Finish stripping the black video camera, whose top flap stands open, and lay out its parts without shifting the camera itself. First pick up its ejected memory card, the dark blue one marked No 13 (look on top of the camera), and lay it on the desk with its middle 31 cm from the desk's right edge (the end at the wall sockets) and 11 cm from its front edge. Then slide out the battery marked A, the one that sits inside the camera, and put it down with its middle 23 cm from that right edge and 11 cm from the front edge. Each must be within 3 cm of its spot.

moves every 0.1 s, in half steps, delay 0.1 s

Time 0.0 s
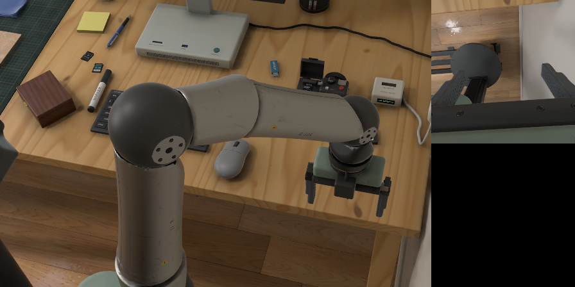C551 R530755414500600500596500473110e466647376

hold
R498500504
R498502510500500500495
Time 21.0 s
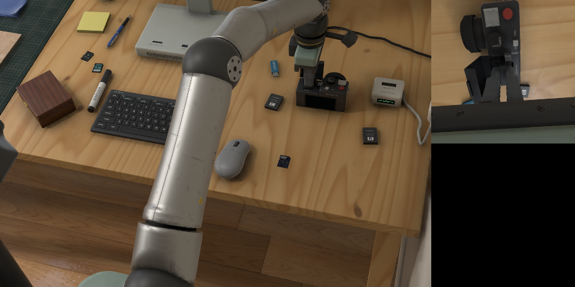C551 R525784521500600499473499404008e478695447

R500496500
hold
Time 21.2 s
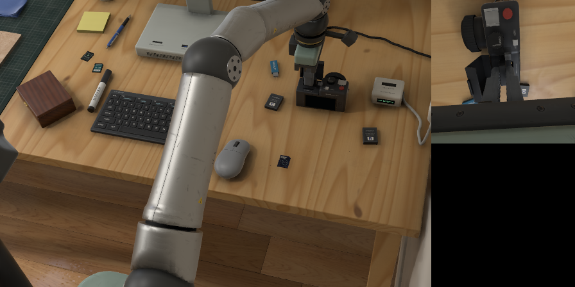C551 R525783521501600499473500404008e478695447

hold
R500498500
R500496500
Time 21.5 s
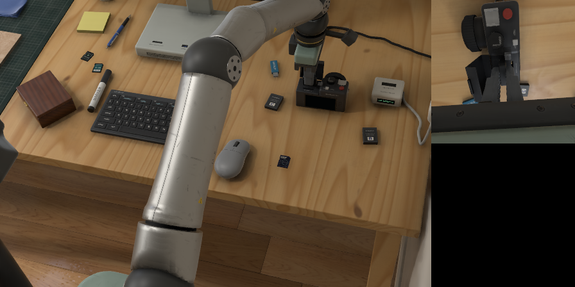C551 R525783521501600499473500404008e478695447

R500494500
R500492500
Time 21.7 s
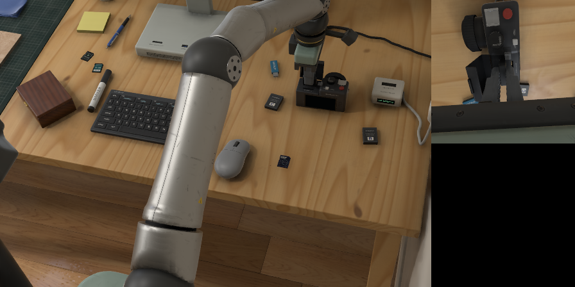C551 R525782521501600499473500404008e478695447

R500490500
R500490500
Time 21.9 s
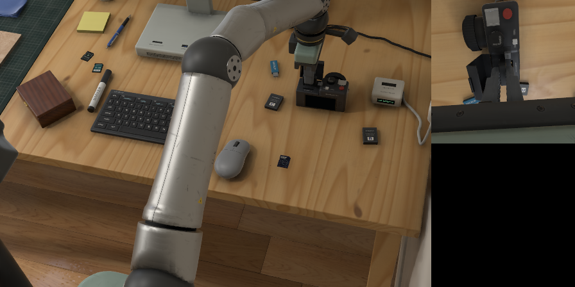C551 R525782521500600499473499404008e478695447

R500488500
R500488500
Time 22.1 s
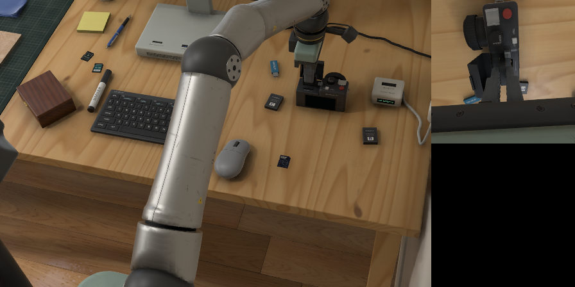C551 R525780521500600499473499404008e478694446

R500488500
R500488500
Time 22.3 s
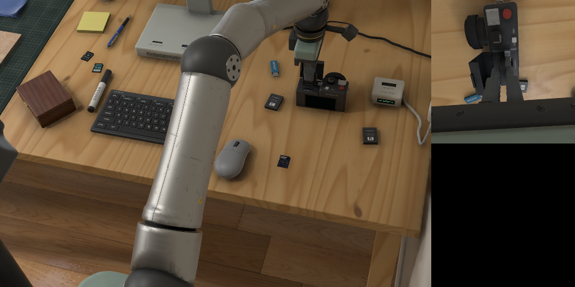C551 R525779521501600499473500404008e478694446

R500486500
R500488500
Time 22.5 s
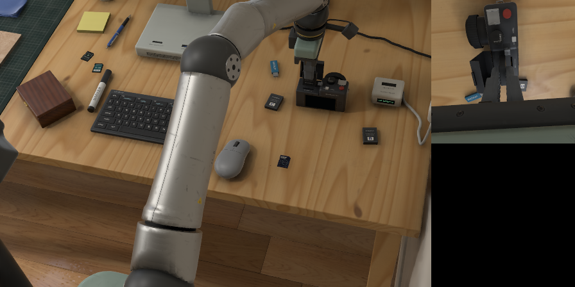C551 R525777521501600499473500404008e478693446

R500490500
R500490500
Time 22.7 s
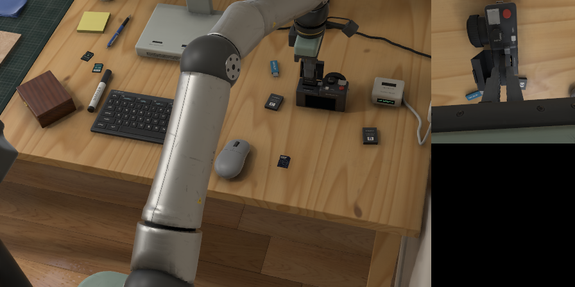C551 R525776521501600499473499404008e478693446

hold
R500496500
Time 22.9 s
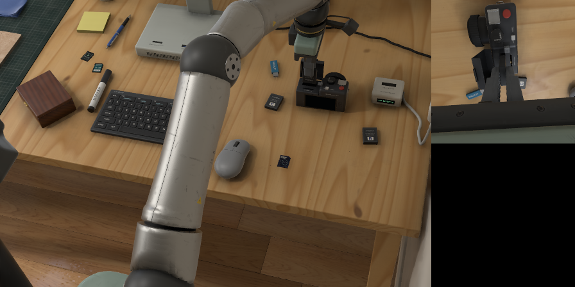C551 R525775521501600499473499404008e478692445

hold
hold
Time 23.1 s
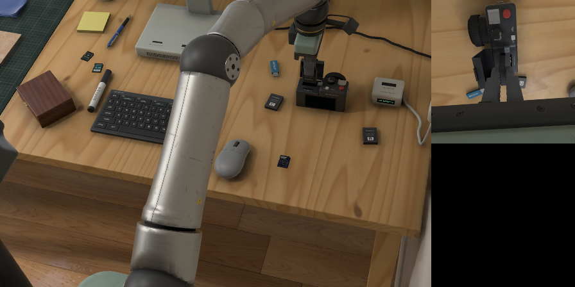C551 R525775521501600499473499404008e478692445

hold
R500498500
R499492499
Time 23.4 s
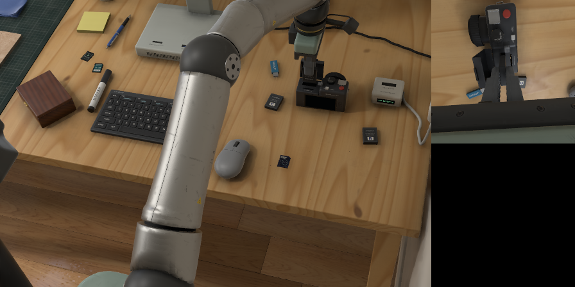C551 R525775521501600499473499404008e478692445

R499486496
R499482490
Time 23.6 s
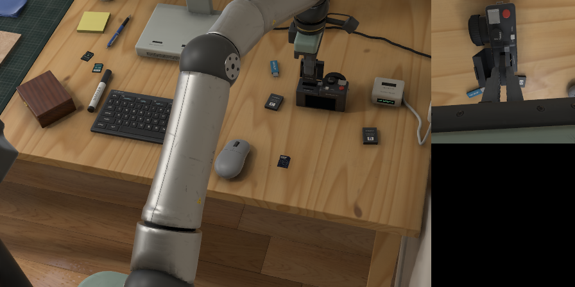C551 R525774521501600499473500404008e477692445

R498482483
R497480476
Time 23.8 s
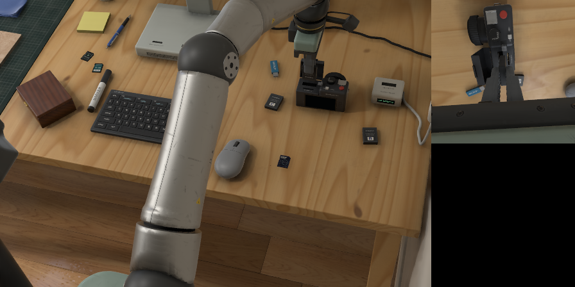C551 R525771519501600499473500404008e477689443

R494482467
R494486462
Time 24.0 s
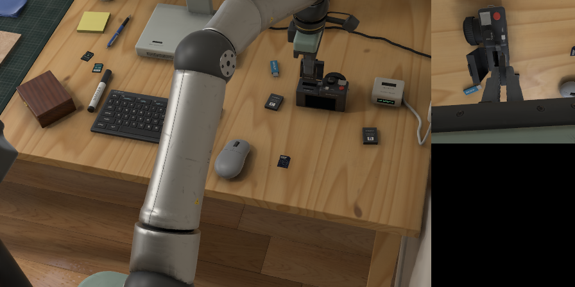C551 R524769517501600499473500404008e476687442

R496490457
R497492453
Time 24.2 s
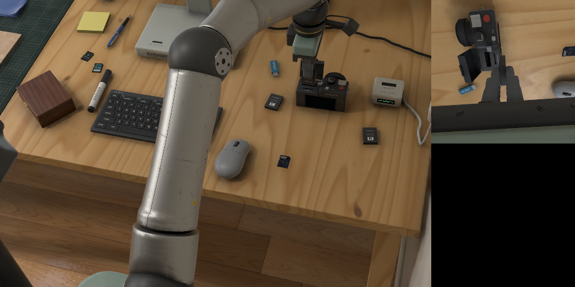C551 R524768512501600500473500404008e475683439

R498494448
R498498445
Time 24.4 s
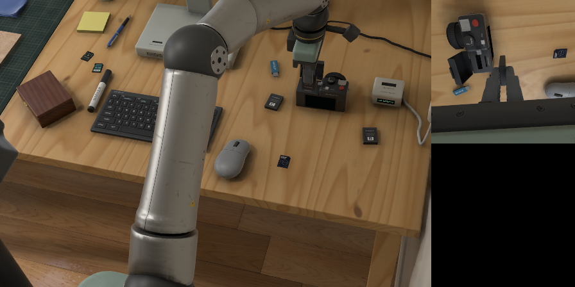C551 R524767507501600500473500404008e473679436

R499504443
R501508442
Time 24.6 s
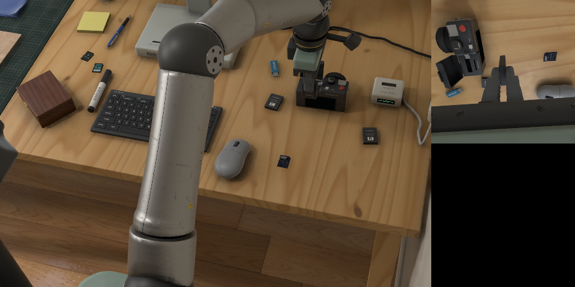C551 R523768499501600500473500404008e472673431

R502510441
R504512439
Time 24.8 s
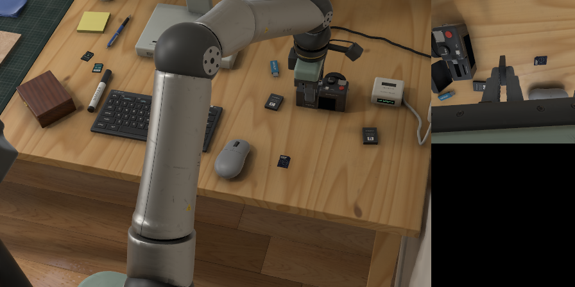C551 R524769494501600500473500404008e472671429

R505514441
R506518445
